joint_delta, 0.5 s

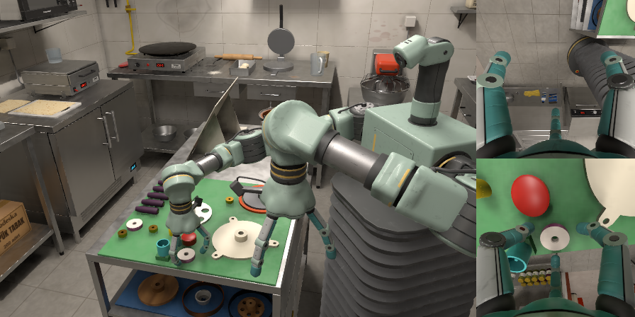R joints 81 13 -77 51 -142 114 69, 644 -126 31, 0 -1 -100, -35 94 0, 74, tips 0 -46 146, 39 22 146, -39 22 147. L joints 120 40 -95 91 -114 130 -85, 490 236 303, 0 0 -100, 0 -100 0, 142, tips 0 82 147, 71 -41 147, -71 -41 147. Torso joints 373. Base. Camera 713 754 779, -23 -86 -46, -96 27 -3

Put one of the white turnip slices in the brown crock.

R492497501493499488502489t500508500i494496500m508496500 B500500500
